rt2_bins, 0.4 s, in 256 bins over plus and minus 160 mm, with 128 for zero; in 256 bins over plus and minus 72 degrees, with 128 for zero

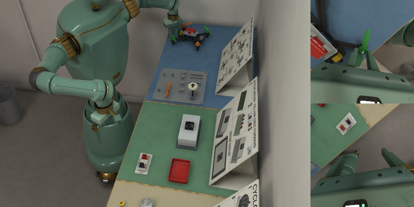R 539 -435 1067, 0 0 -100, 0 -100 0, 110. L 204 489 919, 0 0 -100, -59 -81 0, 26. Base. Camera 1234 -983 2006, -46 56 -68, 80 60 -4

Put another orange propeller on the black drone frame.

0 128 128 128 128 128 128 0 128 127 150 128 128 128 194 128 128 128
